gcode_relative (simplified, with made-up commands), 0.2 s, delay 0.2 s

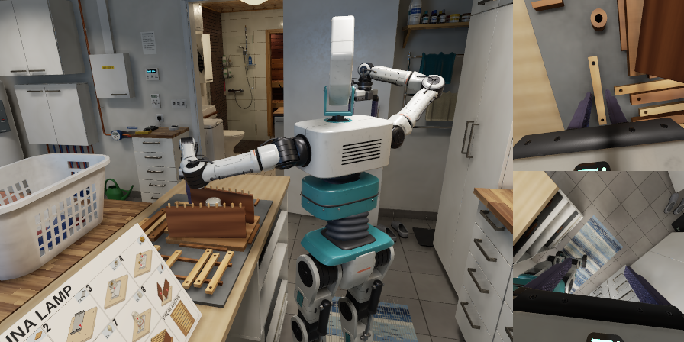R 350 -369 319, 0 0 -100, 0 -100 0, 128. L 477 476 44, 0 0 -100, -78 63 0, 32. Base. Camera -895 761 647, 86 -38 -33, -42 -91 -3

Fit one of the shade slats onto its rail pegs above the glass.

T2 G91 G1 X-0.2 Y-0.2 Z-3.2
